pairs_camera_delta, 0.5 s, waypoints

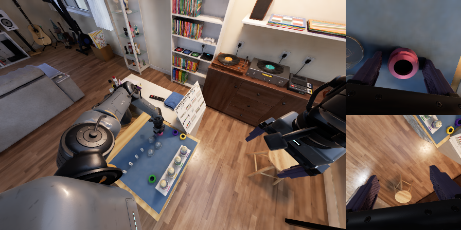R 253 104 310, 0 58 81, -42 -74 53, 94. L -116 159 1044, 0 58 81, 69 -59 42, 76. Base. Camera 1736, 0 -58 -81

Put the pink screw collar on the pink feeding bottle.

L: position x=+0 y=+0 z=+0 grip=-36 | base forward=+0 left=+0 turn_left=+0.0
